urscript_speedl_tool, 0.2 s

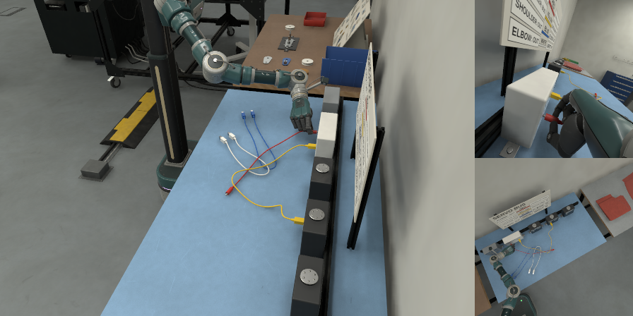R 248 810 1135, 27 87 -42, -28 -34 -90, 0, tips 17 36 106, 18 57 108, 7 45 63, -10 43 56, -22 41 51. Base. Camera 845, -2 63 78, 100 3 0

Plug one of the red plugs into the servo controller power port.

speedl(in_tool([0.021, -0.010, 0.005, 0.00, 0.00, 0.00]), a=5)
rq_move(255)
set_thumb([0.000, 0.000, 0.000])
set_index([0.000, 0.000, 0.000])
set_middle([0.000, 0.000, 0.000])
set_ring([0.000, 0.000, 0.000])
set_little([0.000, 0.000, 0.000])
set_base([0.000, 0.000, 0.00])
